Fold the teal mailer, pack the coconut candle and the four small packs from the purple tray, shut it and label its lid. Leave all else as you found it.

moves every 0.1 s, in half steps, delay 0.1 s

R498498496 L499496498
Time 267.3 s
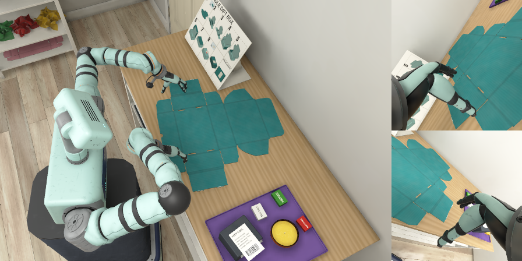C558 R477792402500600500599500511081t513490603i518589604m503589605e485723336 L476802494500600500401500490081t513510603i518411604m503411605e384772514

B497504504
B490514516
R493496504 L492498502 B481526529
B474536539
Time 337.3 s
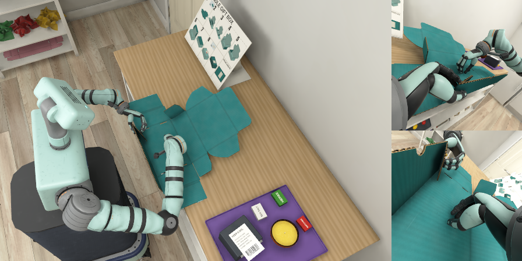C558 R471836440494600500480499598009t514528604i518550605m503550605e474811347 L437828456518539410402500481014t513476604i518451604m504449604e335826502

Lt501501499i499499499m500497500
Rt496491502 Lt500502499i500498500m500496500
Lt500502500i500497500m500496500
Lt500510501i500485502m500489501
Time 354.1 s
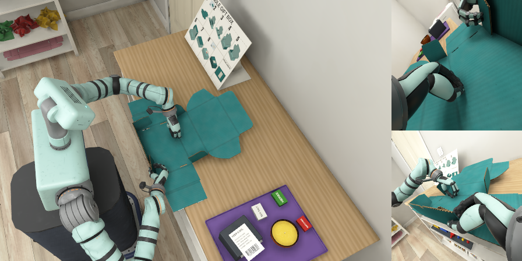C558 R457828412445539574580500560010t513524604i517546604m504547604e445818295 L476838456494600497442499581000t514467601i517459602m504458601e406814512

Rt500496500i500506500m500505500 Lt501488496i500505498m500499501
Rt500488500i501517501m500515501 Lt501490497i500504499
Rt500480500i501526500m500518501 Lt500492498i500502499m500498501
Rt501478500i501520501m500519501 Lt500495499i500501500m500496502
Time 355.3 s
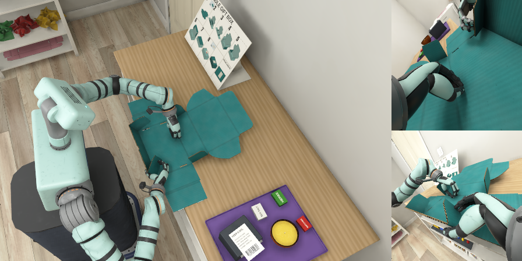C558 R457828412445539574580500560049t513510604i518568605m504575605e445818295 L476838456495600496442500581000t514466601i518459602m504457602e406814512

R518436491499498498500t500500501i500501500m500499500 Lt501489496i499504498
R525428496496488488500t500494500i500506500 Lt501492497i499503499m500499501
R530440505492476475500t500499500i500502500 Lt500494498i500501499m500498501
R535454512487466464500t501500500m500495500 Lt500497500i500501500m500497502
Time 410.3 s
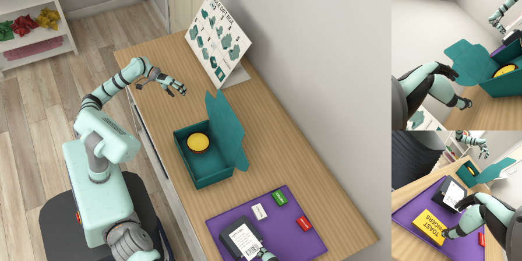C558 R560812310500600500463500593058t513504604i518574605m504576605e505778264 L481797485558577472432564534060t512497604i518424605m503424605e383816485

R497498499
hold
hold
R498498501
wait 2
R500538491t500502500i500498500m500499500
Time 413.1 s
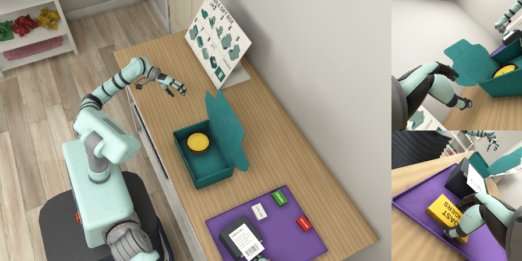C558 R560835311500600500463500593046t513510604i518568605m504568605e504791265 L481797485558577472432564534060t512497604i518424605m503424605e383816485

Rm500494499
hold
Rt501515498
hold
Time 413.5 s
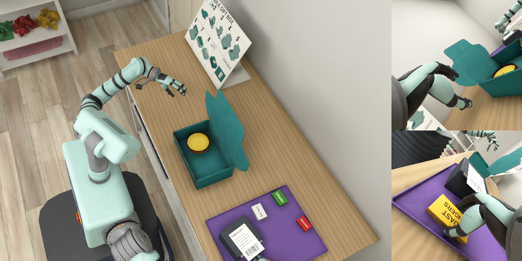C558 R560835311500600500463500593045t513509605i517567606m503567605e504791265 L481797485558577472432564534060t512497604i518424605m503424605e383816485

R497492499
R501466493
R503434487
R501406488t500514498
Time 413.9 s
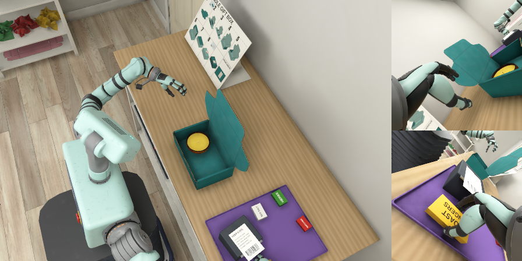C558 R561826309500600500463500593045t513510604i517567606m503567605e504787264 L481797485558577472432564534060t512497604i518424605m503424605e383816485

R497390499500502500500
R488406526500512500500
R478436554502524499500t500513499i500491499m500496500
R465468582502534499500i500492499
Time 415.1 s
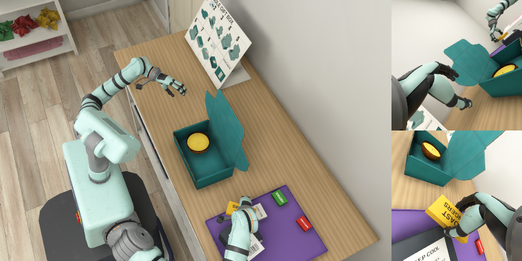C558 R541809364501600501539499592045t512510604i518567606m503567605e513780273 L481797485558577472432564534060t512497604i518424605m503424605e383816486

R455496616504546498500e560518606
R454496617504546498500e556510631
R453496615504546498500e547502642
R453498615504546498500t501513499m500496499
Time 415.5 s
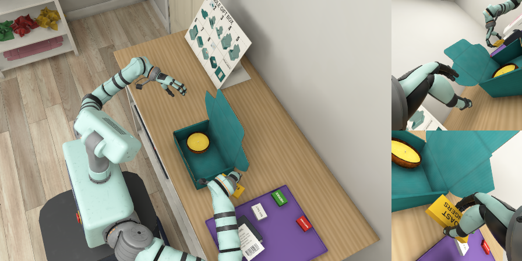C558 R532809390502600501568498573045t512510604i517567606m503567605e526781299 L481797485558577472432564534060t512497604i518424605m503424605e383816486

R455498615503546496500
R454500613503546496500t501512499
R457508602503544496500
R469538567503530496500t501513499
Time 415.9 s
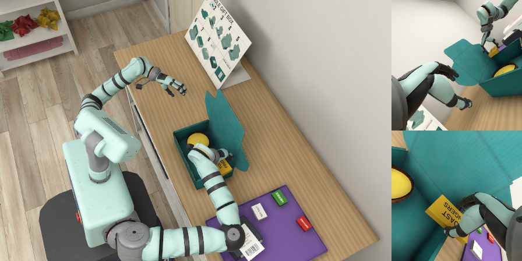C558 R523811414504600501589496545045t512509604i517567606m503567605e527775333 L481797485558577472432564534060t512497604i518424605m503424605e383816486

R484568530504512498500t501514499i500491499
R493588508
R497592499t501515498m500495499
R497574499
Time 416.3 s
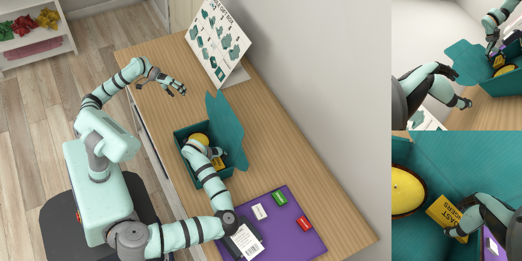C558 R522831418504600502591495540045t512510605i518567606m503567605e524786338 L481797485558577472432564534060t512497604i518424605m503424605e383816486

R496548500t501511499i500493499m500496500
R497522499t500504500i500498500m500499500
R498506496t500499500i500501500m500501500
Rt500498500i500501500m500501500
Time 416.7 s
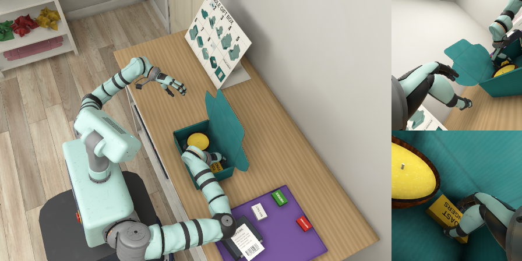C558 R521835419505600502591495541047t512509605i518568606m503568605e523790337 L481797485558576472432564534060t512497604i518424605m503424605e383816486

Rt500498500i500502500m500502500
Rt500498500i500502500m500502500
Rt500495500i500506500m500505500
Rt500496500i500505500m500505500
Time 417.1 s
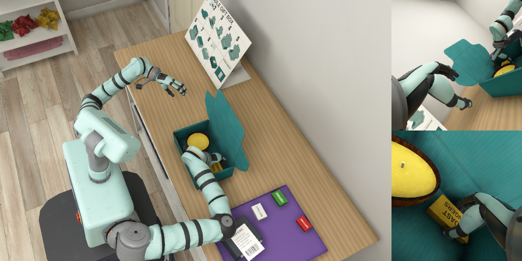C558 R521836419505600502591495541052t512506605i518571606m503570605e523791337 L481797485558576472432564534060t512497604i518424605m503424605e383816486

Rt500498500m500505500
Rm500504500
hold
Rm501502499
Rt501501500
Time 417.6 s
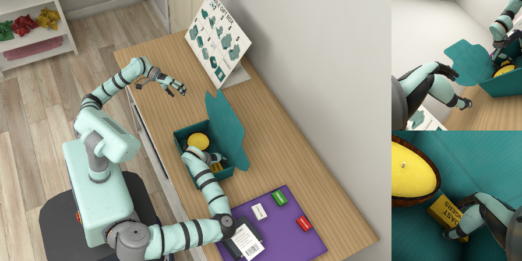C558 R521836419505600502591495541058t512504605i518574606m503575605e523791337 L481797485558576472432564534060t512497604i518424605m503424605e383816486

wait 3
Rm499500500
R501496497
hold
Rm500499501
hold
R498496496
R498488496
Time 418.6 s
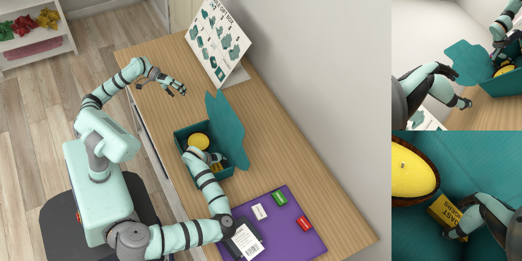C558 R521836419505600502591495541057t513505605i518574606m503574606e523790337 L481797485558576472432564534060t512497604i518424605m503424605e383816486

R498446496
R498404496
R498390492
R503396483t500499500
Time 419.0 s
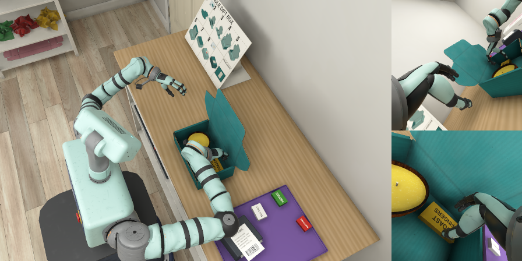C558 R521819418505600503591495541057t513505605i518574606m503574606e525780337 L481797485558576472432564534060t512497604i518424605m503424605e383816486

R514426457
R528456430m500501500
R537480408e512498409
R539494395499502503500i500501500e507510394
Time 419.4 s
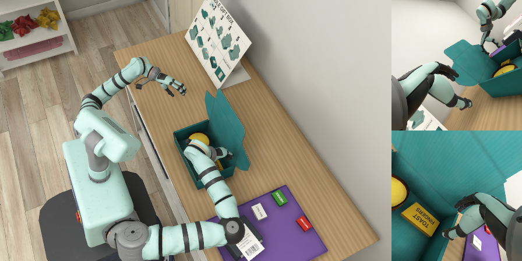C558 R527808405505600503591494541058t513504605i518574606m503575606e528774323 L481797485558576472432565534060t512497604i518424605m503424605e383816486

R539500391e498510385
R541500390496500502500t500499500e488508383
R545500394
R552502402t500498500i500501500m500501500
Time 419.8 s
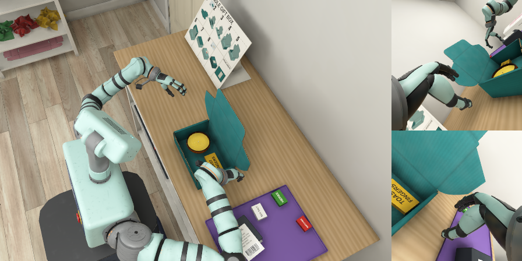C558 R536808381503600502591496541059t513504605i518575606m503575606e526775297 L481797485558576472432565534060t512497604i518424605m503424605e383816486

R563504421
R578508441497500504500t500498500i500502500m500502500
R594512464
R600518481497502504500
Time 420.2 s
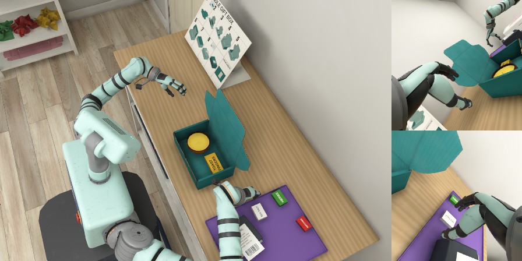C558 R553810368501600501591498541062t513502605i518577606m503577606e520776284 L481797485558576472432564534060t512497604i518424605m503424605e383816486

R578544490
R544564494500500500500
R518546496
hold
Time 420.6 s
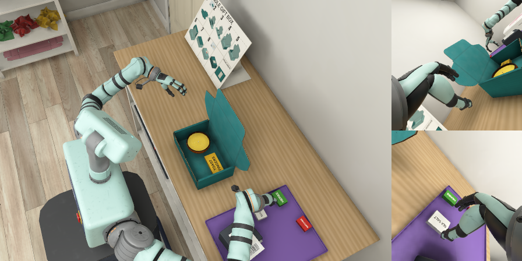C558 R565821366499600500591501540063t513502605i518577606m503577606e520783285 L481797485558577472432564534060t512497604i518424605m503424605e383816486

hold
hold
hold
hold
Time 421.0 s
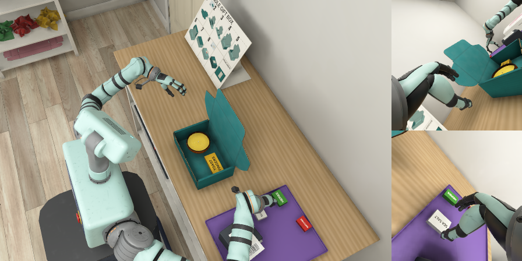C558 R565821366500600500592500540063t513502605i518577606m503577606e520783285 L481797485558576472432564534060t512497604i518424605m503424605e383816486

R497498499
R497498499
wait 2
R500536500
R501574502
R500568500
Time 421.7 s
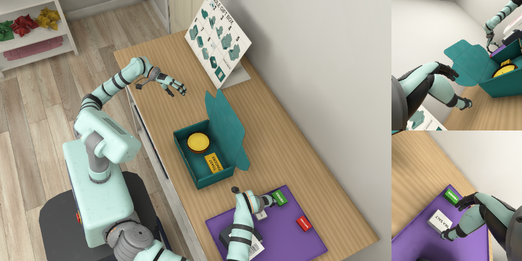C558 R565827367500600500592500540063t513501605i518577606m503577606e520788286 L481797485558576472432564534060t512497604i518424605m503424605e383816486

R499542498
R497518499
R497504499
hold
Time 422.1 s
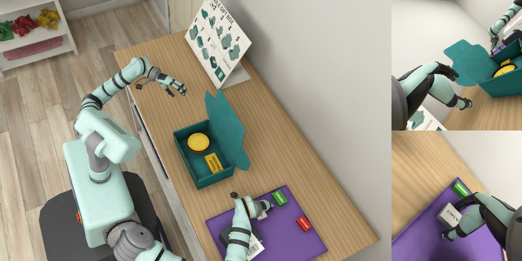C558 R565836367500600500592500540063t513501605i518577606m503577606e519791286 L481797485558577472432564534060t512497604i518424605m503424605e383816486

Rt500502500i500499500m500497500
Rt500508500i500493500m500492500
Rt500512500i500489500m500488500
Rt500511500i500490500m500488500
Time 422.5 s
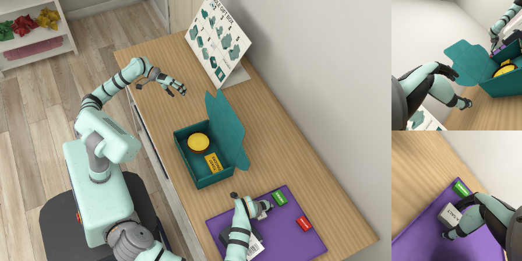C558 R565836367500600500592500540051t513507605i518571606m503570606e519791286 L481797485558576472432564534060t512497604i518424605m503424605e383816486

Rt500510500i500490500m500495500
Rt500503500i500495500m500495500
Rt500498500i500498500m500499500
Rt500503499i500497499m500496499
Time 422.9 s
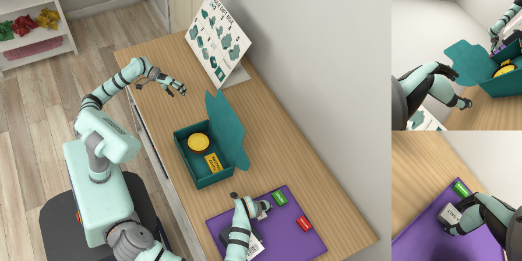C558 R565836367500600500592500540038t513513605i518564606m503564606e519791286 L481797485558576472432564534060t512497604i518424605m503424605e383816486

Rt501509499i500494499m500496499
Rt501513498i500492498m500495498
hold
Rt501514497i499491498m500493498
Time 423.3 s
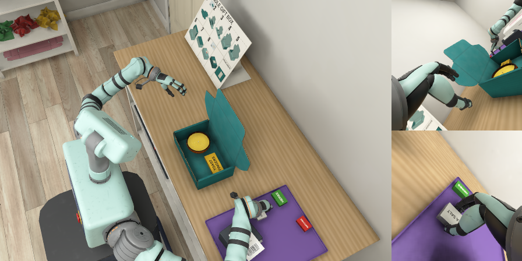C558 R565836367500600500592500540036t513514604i518562605m503562605e519791286 L481797485558576472432564534060t512497604i518424605m503424605e383816486

hold
Rt500514498m500494499
hold
R499490498
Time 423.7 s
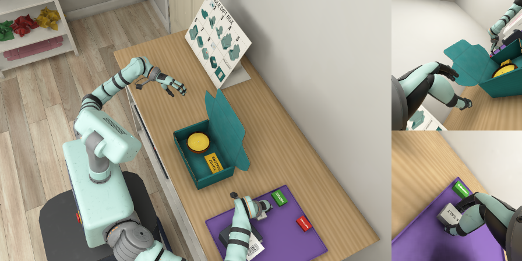C558 R565836367500600500592500540035t513514604i517562605m503562605e519791286 L481797485558576472432564534060t512497604i518424605m503424605e383816486

R499462498
R497430499
R497402499
R492392497
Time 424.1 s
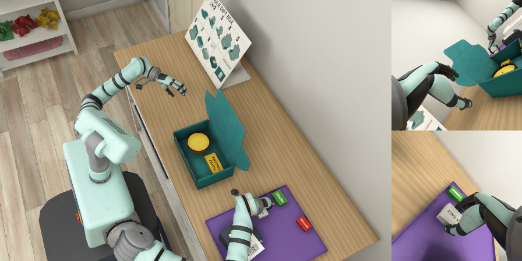C558 R565822367500600500592500540035t513514605i517562605m503562605e520784286 L481797485558576472432564534060t512497604i518424605m503424605e383816486

R462412495499500503500
R429444493497500504500
R406472496498498505500
R394490506497498508500
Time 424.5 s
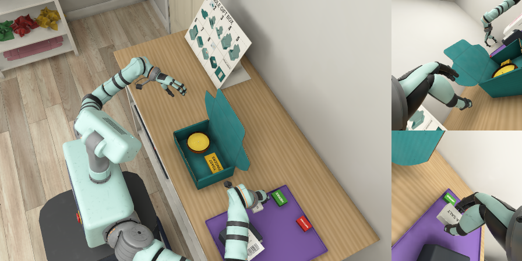C558 R551809366499600500591502541035t513514605i517562605m503562605e520775283 L481797485558576472432564534060t512497604i518424605m503424605e383816486

R399498531
R412498556
R424498581499500503500
R429498596
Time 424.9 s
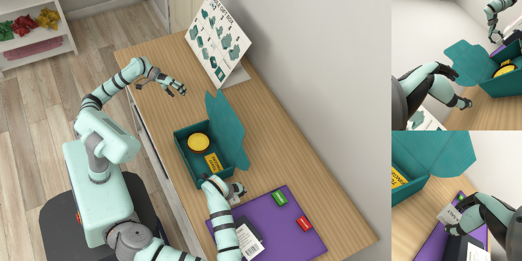C558 R532809378496600498591504541035t513514605i517562605m503562605e525772296 L481797485558577472432564534060t512497604i518424605m503424605e383816486

R432498601499500503500
R433496603499498503500e511492629
R433496603e498492631
R433496603501500502500e488490627
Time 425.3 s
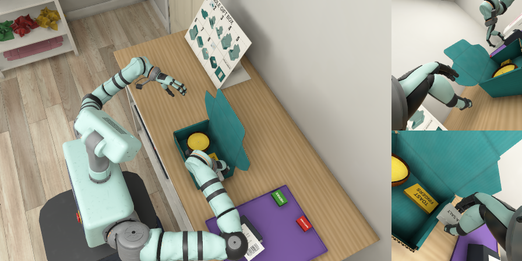C558 R518809401495600497591506541035t513514605i517562605m503562605e528769324 L481797485558577472432564534060t512497604i518424605m503424605e383816486

R437500601
R441508592
R459536561
R479568529503498501500e488562529
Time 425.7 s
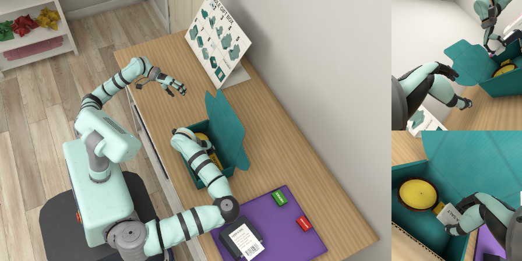C558 R506813421494600496591507541035t513514605i517562605m503562605e523769347 L481797485558576472432564534060t512497604i518424605m503424605e383816486

R492590506e492584506
R498594496
R500576496
R498552496t500511498i500494499m500496499
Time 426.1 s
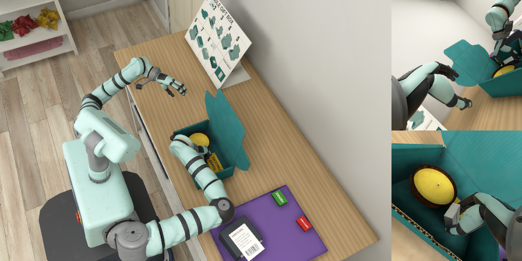C558 R505832422494600497591507541035t512514605i517562605m503562605e521784348 L481797485558577472432564534060t512497604i518424605m503424605e383816486

R498524496t500504500i500498500m500499500
R499514494t500501500i500501500m500502501
Rt501500500i500502500m500503501
R503510496t500499500i500503500m500504501
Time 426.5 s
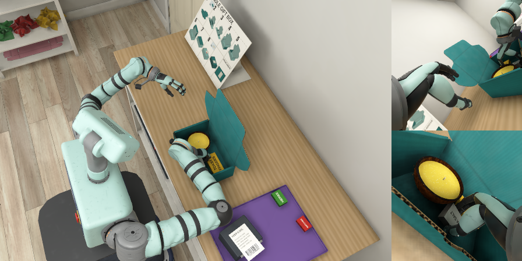C558 R505834422496600498591505542038t513511605i517562605m503561604e521786348 L481797485558576472432565534060t512497604i518424605m503424605e383816486

Rt500499500i500503500m500505501
Rt500497499i500505500m500510501
Rm500512502
Ri500505500m500513502
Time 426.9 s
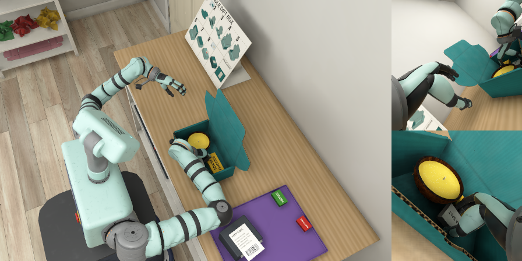C558 R504834422496600498591505542042t513509604i517565605m503561603e521786348 L481797485558576472432565534060t512497604i518424605m503424605e383816486

Rt500501500i501505500m500514502
Ri501505501m500515503
Rm501514502
Ri500500501m501512502
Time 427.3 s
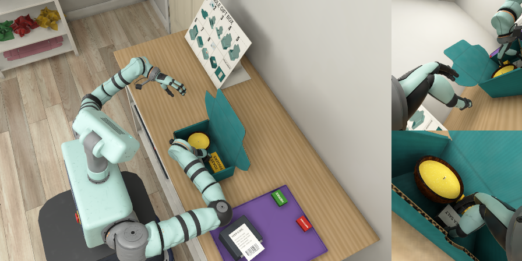C558 R505834422496600498591505541048t513509604i518571606m503568605e521786348 L481797485558576472432564534060t512497604i518424605m503424605e383816486

Ri500498500m501511501
hold
Rm500509501
hold
R504498498498500505500
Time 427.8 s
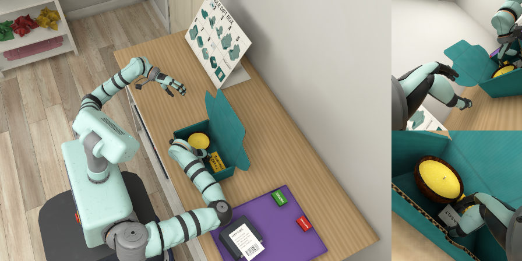C558 R504834422496600498591505541048t513509604i518569606m504570605e521786348 L481797485558576472432565534060t512497604i518424605m503424605e383816486

R504456498m500508501
R503404496m500503500
R501384488m500494499
R506392477t500501500m500502499e512430483
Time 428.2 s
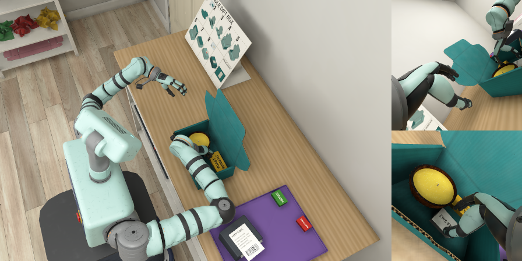C558 R506822422494600497591507541051t513509604i518569606m504578606e523774347 L482797485558577472432564534060t512497604i518424605m503424605e383816486

R528424453t500506500i500497500m500500499e519460453
R550460426500498500500t500498501i500502500m500496500e526488418
R563482408t500497500e526508395
R571494400t500495500i500504500m500495500e520520383
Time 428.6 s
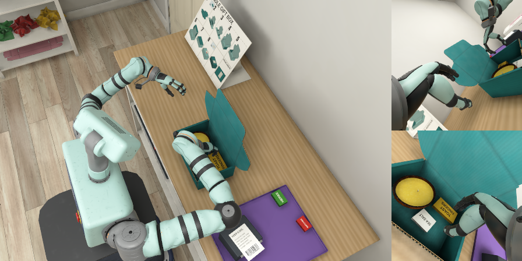C558 R513808411494600498590506542048t513511605i518569606m504575605e528769331 L481797485558576472432565534060t512497604i518424605m503424605e383816486

R571498397499500498500e509524379
R571498397499498498500t500498500i500502500m500501500
R571498400499498498500
R572500408t500498500i500502500m500502500
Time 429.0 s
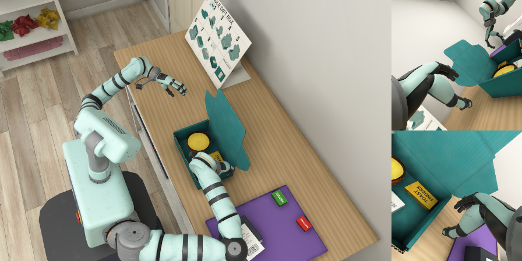C558 R528808388495600498590505543052t513507605i518572606m504572605e527773303 L481797485558576472432565534060t512497604i518424605m503424605e383816485

R577500426499500498500t500498500
R584502444499498498500t500497500i500502500m500502500
R594504469501496497500
R601504492t500497500i500503500m500502500e500530504
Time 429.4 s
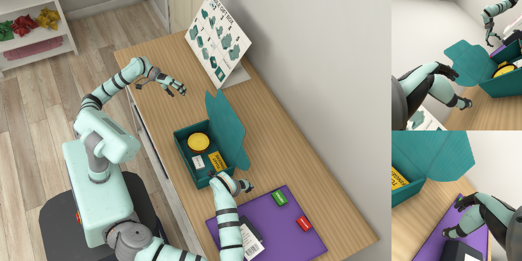C558 R546809374496600498589505545056t512505605i518574606m504574605e523776290 L481797485558576472432564534060t512497604i518424605m503424605e383816485

R607506513502498495500m500502500
R612508527502496495500t500497500i500503500m500503500
R615506532502496495500t500498500
R607510531502496495500
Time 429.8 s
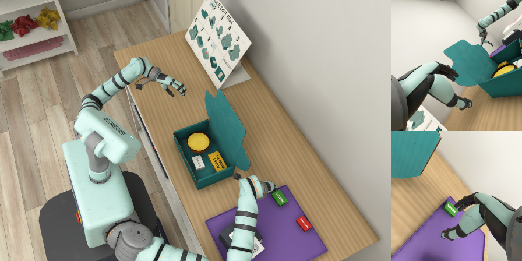C558 R571811377497600499588503547062t512502605i518577606m504576606e526782300 L481797485558577472432564534060t512497604i518424605m503424605e383816486

R581536524502498495500
R550560515
R521544507502500495500
hold
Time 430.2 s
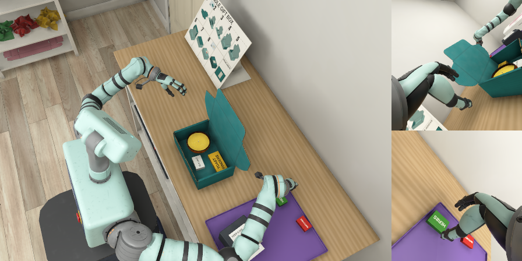C558 R587820381498600499587502548063t512501605i518577606m504577606e526787308 L481797485558577472432564534060t512497604i518424605m503424605e383816486

hold
hold
hold
hold
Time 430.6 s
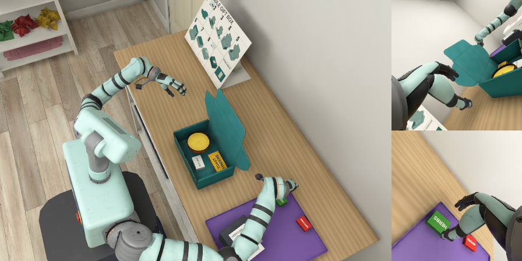C558 R587820381500600500587500549063t512501605i518577606m504577606e526787308 L481797485558576472432564534060t512497604i518424605m503424605e383816486

R498538501
R497574499
R497568499500502500500
R497544499
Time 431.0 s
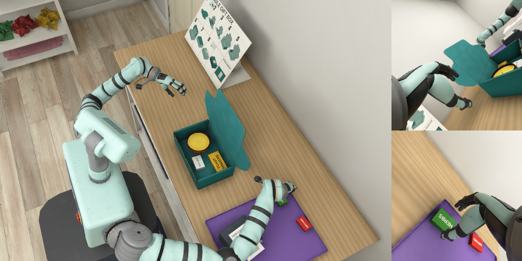C558 R587831382500600500588500548063t512501605i518577606m504577606e525793309 L481797485558576472432564534060t512497604i518424605m503424605e383816486

R496520497
R496504497
hold
Rt500502500i499499500m500497500
